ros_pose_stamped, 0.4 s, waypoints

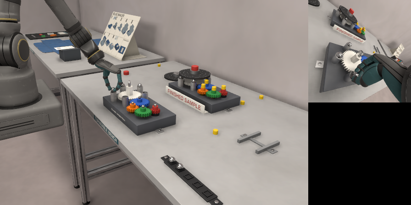R 391 11 93, 0 0 -100, 73 -68 0, 11, tips 13 26 104, 18 50 105, 3 49 105. Base. Camera 15 -911 457, 47 79 -40, 86 -52 0
pose: {position: {x: 0.3907, y: 0.0115, z: 0.0929}, orientation: {x: 0.916, y: 0.400, z: 0.000, w: 0.000}}
gripper: {position: 0.0109}
thumb: {thumb_x: 0.0125, thumb_y: 0.0260, thumb_z: 0.1044}
index: {index_x: 0.0179, index_y: 0.0504, index_z: 0.1052}
middle: {middle_x: 0.0034, middle_y: 0.0487, middle_z: 0.1049}
base: {forward: 0.0000, left: 0.0000, turn_left: 0.000}

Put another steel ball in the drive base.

pose: {position: {x: 0.3910, y: 0.0111, z: 0.0901}, orientation: {x: 0.916, y: 0.400, z: 0.000, w: 0.000}}
gripper: {position: 0.0000}
thumb: {thumb_x: 0.0136, thumb_y: 0.0356, thumb_z: 0.1018}
index: {index_x: 0.0173, index_y: 0.0438, index_z: 0.1029}
middle: {middle_x: 0.0037, middle_y: 0.0468, middle_z: 0.1045}
base: {forward: -0.0001, left: -0.0001, turn_left: 0.000}
